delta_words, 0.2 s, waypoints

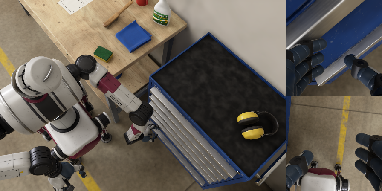R -266 1005 67, 29 93 -24, -63 0 -77, 62, tips 0 -41 145, 23 39 147, 0 39 146, -23 39 147. L 95 1539 430, 70 63 33, 5 42 -91, 30, tips 0 25 145, 23 -20 146, 0 -23 146, -23 -23 146. Camera 2048, 1 91 41, 100 -1 0

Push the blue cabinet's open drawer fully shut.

R left 1 close 1t500500500i500500500m500500500r500501499 L left 2 up 5 near 5 tipaway 0 open 14t500510500i500471500m500490500r500490500
